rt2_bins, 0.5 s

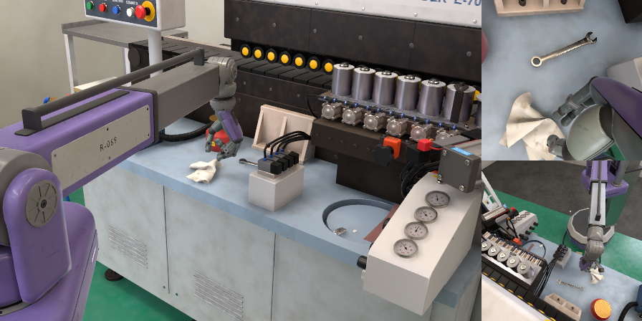R 382 707 106, -54 10 -84, 83 -14 -55, 20, tips 15 30 122, 24 65 123, 6 65 123, -9 32 78, -18 32 70. Camera 297 -590 669, 11 90 -41, 99 -11 2

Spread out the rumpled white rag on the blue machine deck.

0 104 125 140 116 62 153 165 128 124 128 128 132 128 128 132 128 128 128 128 128 128 128
